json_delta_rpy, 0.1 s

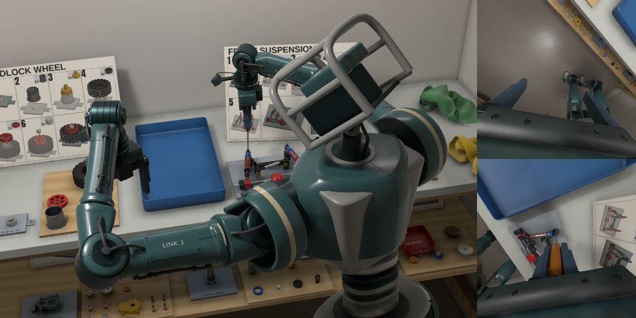R 588 -167 159, 0 0 -100, 82 -57 0, 20. L 340 372 308, 0 0 -100, 0 -100 0, 110. Base. Camera -733 849 1213, 65 -49 -58, -61 -79 -3

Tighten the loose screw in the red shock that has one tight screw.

{"right": {"rotation": {"roll": 0.0, "pitch": 0.1, "yaw": 10.9}, "grip": 0.14}}
